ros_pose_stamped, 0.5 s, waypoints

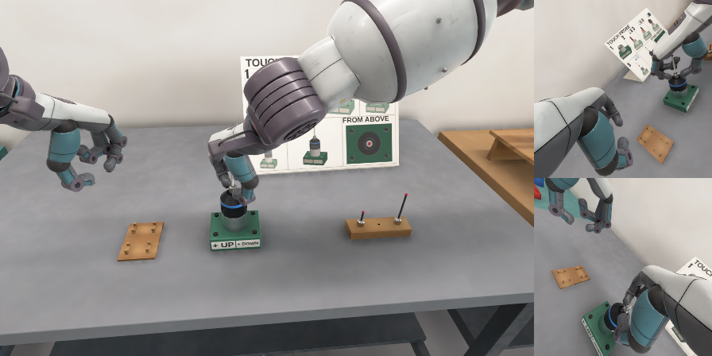R 754 53 966, 4 -2 -100, 99 10 4, 9, tips 24 37 133, 26 79 136, 9 54 93. L 839 268 1014, 0 0 -100, -68 73 0, 13, tips 24 -35 133, 26 -82 136, 9 -55 93. Camera 298 224 1343, 72 -38 -58, -46 -89 1
right_pose: {position: {x: 0.7539, y: 0.0528, z: 0.9660}, orientation: {x: 0.670, y: 0.742, z: 0.006, w: 0.022}}
right_gripper: {position: 0.0092}
right_thumb: {thumb_x: 0.0244, thumb_y: 0.0370, thumb_z: 0.1329}
right_index: {index_x: 0.0263, index_y: 0.0794, index_z: 0.1356}
right_middle: {middle_x: 0.0089, middle_y: 0.0539, middle_z: 0.0925}
left_pose: {position: {x: 0.8385, y: 0.2682, z: 1.0142}, orientation: {x: 0.365, y: -0.931, z: 0.000, w: 0.001}}
left_gripper: {position: 0.0130}
left_thumb: {thumb_x: 0.0242, thumb_y: -0.0347, thumb_z: 0.1334}
left_index: {index_x: 0.0261, index_y: -0.0815, index_z: 0.1357}
left_middle: {middle_x: 0.0088, middle_y: -0.0546, middle_z: 0.0928}

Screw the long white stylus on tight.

right_pose: {position: {x: 0.7573, y: 0.0549, z: 0.9685}, orientation: {x: 0.454, y: 0.891, z: 0.018, w: 0.010}}
right_gripper: {position: 0.0095}
right_thumb: {thumb_x: 0.0247, thumb_y: 0.0374, thumb_z: 0.1337}
right_middle: {middle_x: 0.0089, middle_y: 0.0539, middle_z: 0.0926}
left_pose: {position: {x: 0.8391, y: 0.2687, z: 1.0145}, orientation: {x: 0.365, y: -0.931, z: 0.000, w: 0.001}}
left_thumb: {thumb_x: 0.0243, thumb_y: -0.0340, thumb_z: 0.1338}
left_middle: {middle_x: 0.0080, middle_y: -0.0548, middle_z: 0.0928}
